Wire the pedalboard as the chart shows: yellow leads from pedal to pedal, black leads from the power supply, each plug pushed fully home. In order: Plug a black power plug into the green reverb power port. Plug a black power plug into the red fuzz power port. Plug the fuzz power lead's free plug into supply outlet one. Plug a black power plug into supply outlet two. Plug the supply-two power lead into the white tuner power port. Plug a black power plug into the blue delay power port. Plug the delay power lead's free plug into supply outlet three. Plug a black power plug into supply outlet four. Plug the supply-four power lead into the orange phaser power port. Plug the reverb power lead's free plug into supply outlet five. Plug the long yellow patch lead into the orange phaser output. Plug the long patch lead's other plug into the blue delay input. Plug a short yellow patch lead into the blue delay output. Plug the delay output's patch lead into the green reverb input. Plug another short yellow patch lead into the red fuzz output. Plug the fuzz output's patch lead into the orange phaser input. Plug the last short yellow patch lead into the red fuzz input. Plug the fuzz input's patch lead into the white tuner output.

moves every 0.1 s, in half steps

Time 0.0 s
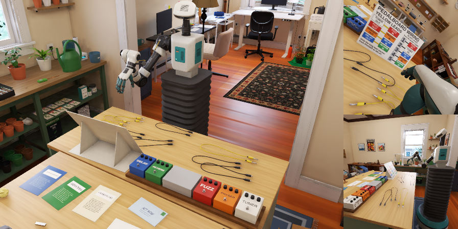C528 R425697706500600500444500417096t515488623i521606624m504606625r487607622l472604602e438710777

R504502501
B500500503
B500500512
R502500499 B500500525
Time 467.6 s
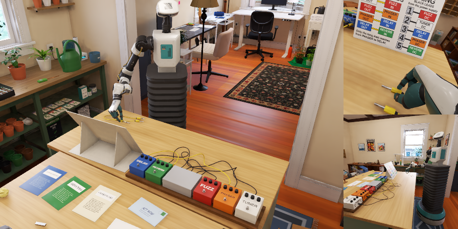C528 R410752696533593481447501415002t515534625i516558626m507544565r490542558l479541552e404718807

R504464493498502499500
R507450492498504499500
R509434490495508496500
R510424488492514493500
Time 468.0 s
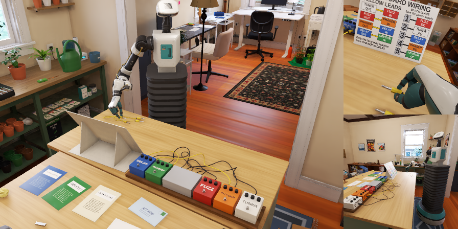C528 R410742695533592478445500417002t515534625i516558626m507544565r490542558l479541552e401716805

R510420488486518492500
R512420487484522491500
R514422488483522488500t502509497
R515420486483524488500
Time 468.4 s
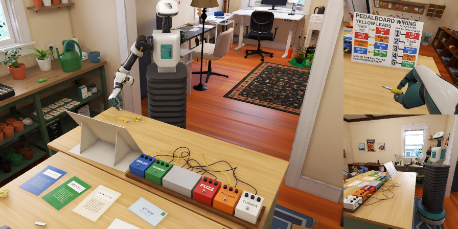C528 R412725692535587464434496425002t515534625i516558626m507544565r490542558l479541552e399715803

R515420486483524488500
R515422486483524488500
R514422488483524488500
R514422488483524488500
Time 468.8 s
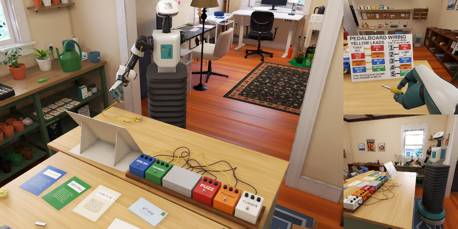C528 R414709689534579448422493438002t516534625i516558626m507544565r490542558l479541552e405719796

R515422486483524488500
R515422484483524488500t501510497r500501499
R517422484483524488500
R517420486481526488500t501509498
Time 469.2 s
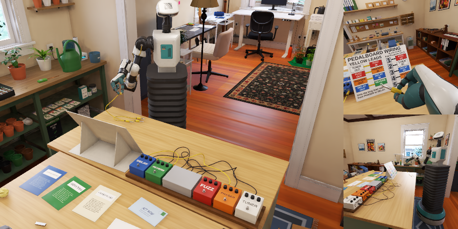C528 R416693686531569434412494452002t516534625i516558626m507544565r490542557l479541552e422725781

R517418486480526490500t502510497i502489496m500501499
R517420486482524490500t502512497i502488496m500501498l500501499
R517422486483524488500t501514496i502487496r500501499
R515422486483524488500t501512496i502488496
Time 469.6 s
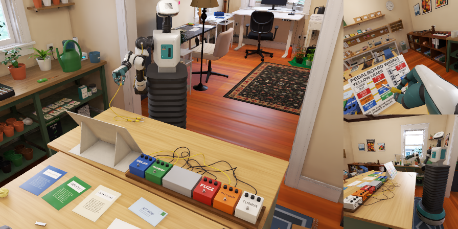C528 R419676682524557422405496469002t516535625i516557626m507545563r490543557l478542551e444723763

R511422485482522490500t500509497i501491497
R507422483481520492500
R503424484483518493500m500499501r500499500
R501424484483514495500i501492497r500499501l500499501
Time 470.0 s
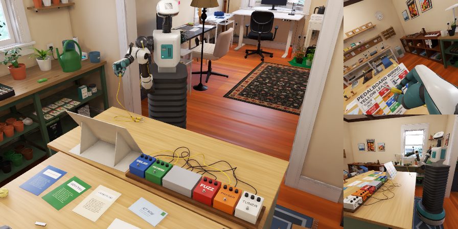C528 R420660679515546413402499483002t516534625i516557626m507545563r490543556l478542551e457714749

R498430485484512497500
R497438489486508498500
R498456491490506499500
R499472496492504500500
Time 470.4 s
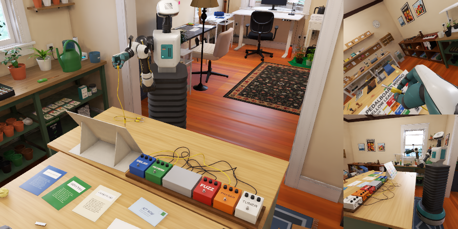C528 R418647676510538408401500489002t516534625i516558626m507544564r490542557l478541552e459706740

hold
hold
R503500503
hold
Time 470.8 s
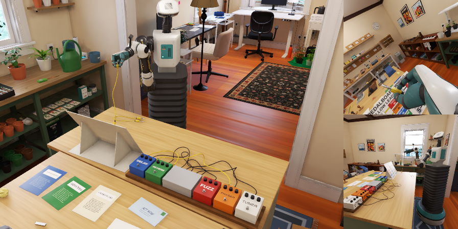C528 R418646675509536407401500490002t516534625i516558626m507544564r490542557l478541552e459706739

hold
hold
hold
R503500505
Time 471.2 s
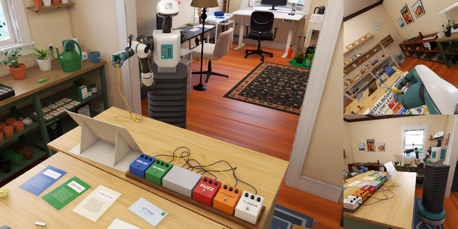C528 R418646675509536407401500490002t516534625i516558626m507544564r490542557l478541552e459706739

R505500506
hold
hold
Rt502509498l501500500
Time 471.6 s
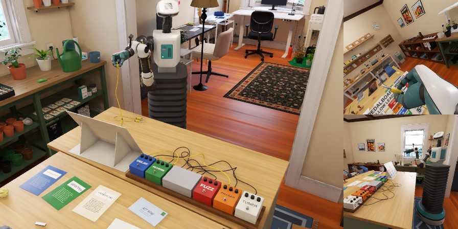C528 R418646676509536407401500490002t516534625i516558626m507544564r490542557l478541552e460706739

hold
hold
hold
hold
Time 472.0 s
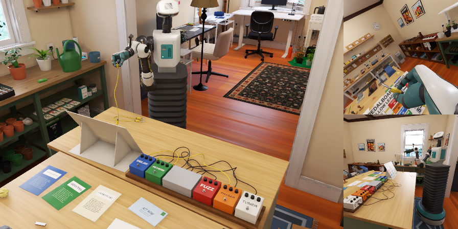C528 R418646676509536407401500490002t516534625i516558626m507544564r490542557l478541552e460706739

hold
hold
hold
hold
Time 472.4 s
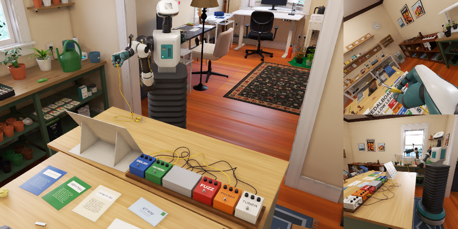C528 R418646676509536407401500490002t517534625i516558626m507544564r490542557l479541552e460706739

B504505507
B511514521
B521526538
B529537552
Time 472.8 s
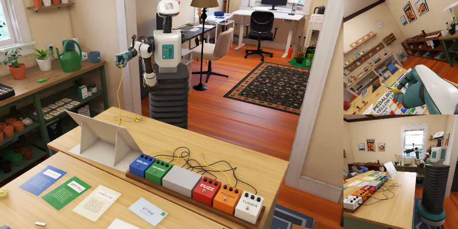C528 R429645670515535408401500484002t517534625i516558626m507544564r490542557l479541552e469705734

B534546563
Rt500509497 B536550569
B537550570
B534546564
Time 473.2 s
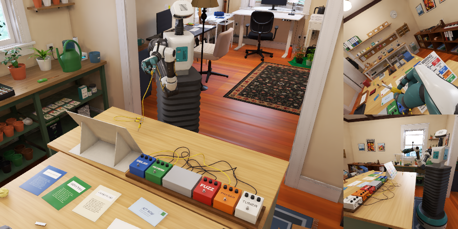C528 R477646645531536412406499466002t516534625i516558626m507544564r490542557l479541552e502705718

B528538553
B520527539
B511514521
B505505507
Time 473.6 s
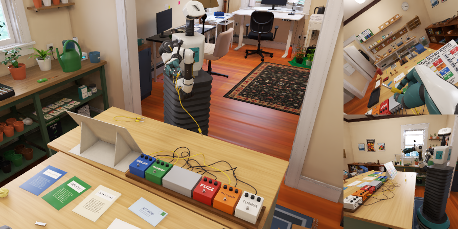C528 R508646637541536416410499456002t516534625i516558625m507544564r490542557l479541552e522706710

R487502502 B505503501
B509505501
B515509502
B520513503
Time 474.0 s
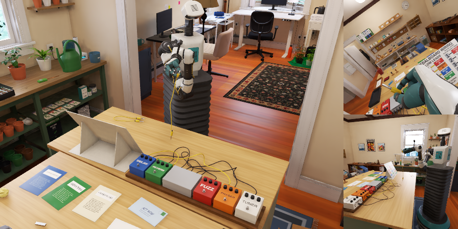C528 R508645635542536416411500455002t516534625i516558625m507544564r490542557l479541552e526706708

B526518505
B530521506
B534523506
B538525507
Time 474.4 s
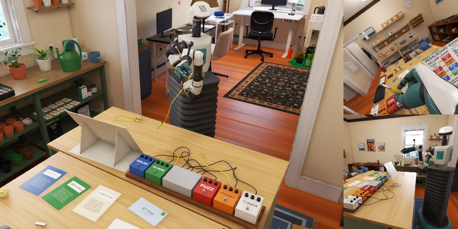C528 R522646627543536417411499454002t516534625i516558626m507544564r490542557l479541552e539705700

B542527508
B545529508
B547531509
B550533509
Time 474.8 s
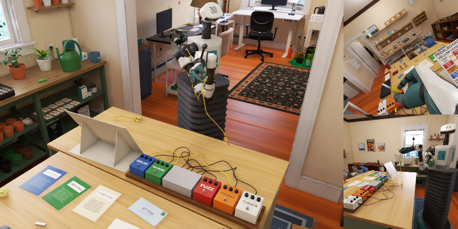C528 R545646613545536418412500452002t516534625i516558625m507544564r490542557l479541552e558706688

B552535510
B553535510
B554536510
B553536510
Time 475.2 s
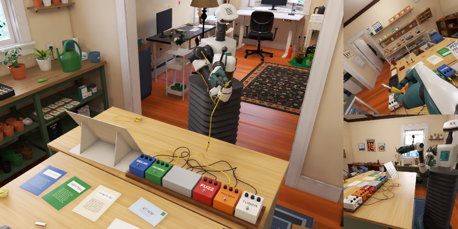C528 R571646599547536420414500449002t516534625i516558625m507544564r490542557l479541552e582706674

B553536510
B553535510
B552534510
B549533509
